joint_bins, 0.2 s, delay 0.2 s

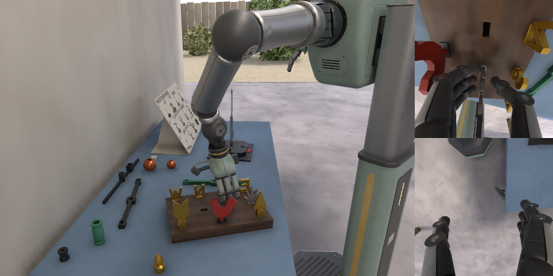R joints 133 61 -130 114 -81 17 97, 459 -371 354, 0 0 -100, 76 65 0, 126, tips 0 -75 145, 23 74 147, 0 74 147, -23 74 147. L joints 79 103 -127 122 -49 -11 -108, 182 444 77, -8 -15 -98, 87 -48 0, 24, tips 0 22 145, 23 -20 147, 0 -20 147, -23 -21 146. Torso joints 805. Base. Camera -440 1050 609, 71 -60 -36, -65 -76 -2

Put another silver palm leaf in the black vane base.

129 128 128 128 127 129 128 255 128 128 128 128 128 128 128 128 128 128 128 128 125 128 130 128 129 128 128 35 128 128 128 128 128 128 128 129 128 128 128 128 126 128 128 128
